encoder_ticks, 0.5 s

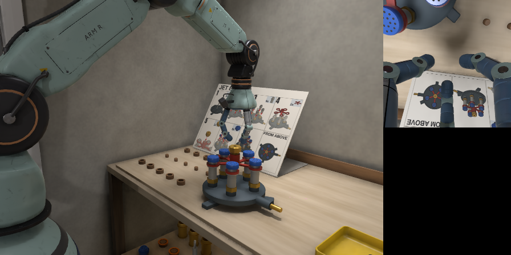R joints -3 37 73 -1 62 -65, 581 30 146, -1 -1 -100, 37 93 -1, 38, tips 0 -27 146, 23 13 147, -24 14 147. Torso joints 255. Camera -91 -538 379, 63 74 -23, 76 -65 0
2013,2470,2879,2038,2751,1314,38,0,-27,146,23,13,147,-24,14,147,255

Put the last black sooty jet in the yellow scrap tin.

1914,2601,2721,2027,2776,1382,38,0,-27,146,23,13,147,-24,14,147,255
